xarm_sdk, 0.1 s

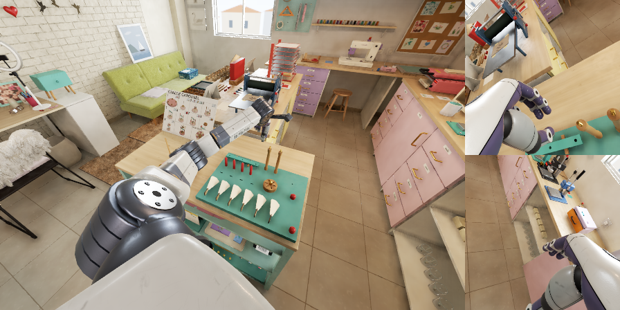R 514 -137 423, 0 0 -100, 96 -29 0, 96, tips 15 -12 123, 21 106 124, 4 106 125, -13 107 122, -28 104 102. L 652 493 225, 0 0 -100, -82 -58 0, 19, tips 15 -30 124, 24 -64 126, 7 -64 125, -10 -40 66, -21 -39 59. Head 51 42. Camera 103 65 719, 47 58 -67, 77 -63 0
right.set_servo_cartesian([514.4, -136.9, 422.7, 179.8, 0.0, 72.8])
right.set_gripper_position(850)
right.move_thumb(15.0, -11.9, 123.1)
right.move_index(21.1, 105.6, 124.2)
right.move_middle(4.0, 106.2, 125.3)
right.move_ring(-12.5, 106.7, 121.6)
right.move_little(-28.1, 104.4, 102.2)
left.set_servo_cartesian([651.7, 493.3, 224.6, 179.9, -0.2, -54.7])
left.set_gripper_position(165)
left.move_thumb(14.9, -30.2, 124.0)
left.move_index(24.0, -63.6, 125.6)
left.move_middle(6.6, -64.1, 125.3)
left.move_ring(-9.9, -40.1, 65.9)
left.move_little(-21.0, -39.2, 59.5)
head.move(50.8, 42.0)

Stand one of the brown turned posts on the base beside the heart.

right.set_servo_cartesian([514.2, -136.7, 422.8, 179.8, -0.1, 72.9])
left.set_servo_cartesian([661.9, 455.3, 217.6, 179.9, -0.3, -54.7])
left.set_gripper_position(169)
left.move_thumb(14.8, -30.3, 123.9)
left.move_index(24.0, -64.3, 125.5)
left.move_middle(6.6, -64.0, 124.6)
left.move_ring(-10.0, -40.2, 65.2)
left.move_little(-21.6, -39.2, 59.8)
